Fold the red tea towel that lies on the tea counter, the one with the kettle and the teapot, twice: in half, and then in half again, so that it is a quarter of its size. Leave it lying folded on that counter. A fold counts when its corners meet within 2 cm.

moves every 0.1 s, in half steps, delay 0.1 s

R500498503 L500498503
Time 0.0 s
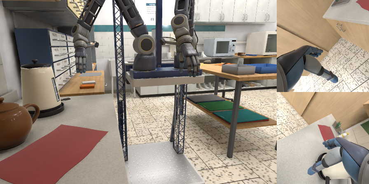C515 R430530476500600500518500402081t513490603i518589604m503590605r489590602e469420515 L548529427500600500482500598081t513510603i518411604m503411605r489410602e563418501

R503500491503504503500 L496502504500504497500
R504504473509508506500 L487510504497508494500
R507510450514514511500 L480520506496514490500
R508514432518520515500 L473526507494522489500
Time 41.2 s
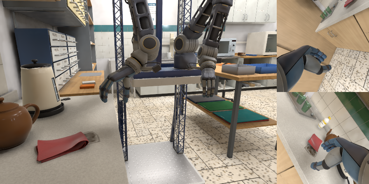C515 R480545390482598489415479452060t513503604i517576605m504575605r489576602e496440458 L571554433496599483524517595024t512479604i518442605m503442605r489442602e601435481

hold
hold
hold
hold
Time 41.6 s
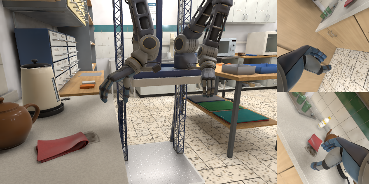C515 R480545390482598489415479452060t513503604i517576605m504575605r489576602e496440458 L571554433496599483524517595024t512479604i518442605m503442605r489442602e601435481

hold
hold
hold
hold
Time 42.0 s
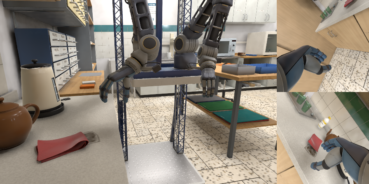C515 R480545390482598489415479452060t513503604i517576605m504575605r489576602e496440458 L571554433496599483524517595024t512479604i518442605m503442605r489442602e601435481

done
